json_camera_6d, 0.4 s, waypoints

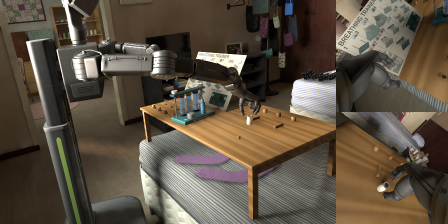R 356 2 1225, 10 94 31, 98 -15 12, 40, tips 12 13 105, 20 66 105, 5 65 105, -9 34 55, -18 32 50. L 23 -202 1706, 11 94 31, -99 7 11, 43, tips 12 -12 104, 20 -67 105, 5 -67 105, -8 -34 55, -18 -33 50. Base. Camera 698, -10 -94 -31
{"right": {"position": [0.356, 0.002, 1.225], "rotation": [-0.163, -0.297, 0.941, 0.981, -0.146, 0.124], "gripper": 0.040, "thumb": [0.012, 0.013, 0.105], "index": [0.020, 0.066, 0.105], "middle": [0.005, 0.065, 0.105], "ring": [-0.009, 0.034, 0.055], "little": [-0.018, 0.032, 0.050]}, "left": {"position": [0.023, -0.202, 1.706], "rotation": [-0.084, 0.321, -0.943, -0.991, 0.074, 0.114], "gripper": 0.043, "thumb": [0.012, -0.012, 0.104], "index": [0.020, -0.067, 0.105], "middle": [0.005, -0.067, 0.105], "ring": [-0.008, -0.034, 0.055], "little": [-0.018, -0.033, 0.050]}, "base": [0.000, 0.000, 0.000]}

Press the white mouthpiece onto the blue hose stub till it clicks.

{"right": {"position": [0.356, 0.010, 1.230], "rotation": [-0.168, -0.294, 0.941, 0.980, -0.150, 0.128], "gripper": 0.040, "thumb": [0.012, 0.013, 0.105], "index": [0.020, 0.065, 0.105], "middle": [0.005, 0.065, 0.105], "ring": [-0.009, 0.034, 0.055], "little": [-0.017, 0.033, 0.049]}, "left": {"position": [0.023, -0.202, 1.706], "rotation": [-0.093, 0.323, -0.942, -0.990, 0.071, 0.122], "gripper": 0.043, "thumb": [0.012, -0.012, 0.104], "index": [0.020, -0.067, 0.105], "middle": [0.005, -0.067, 0.105], "ring": [-0.008, -0.034, 0.055], "little": [-0.018, -0.033, 0.049]}, "base": [0.000, 0.000, 0.001]}
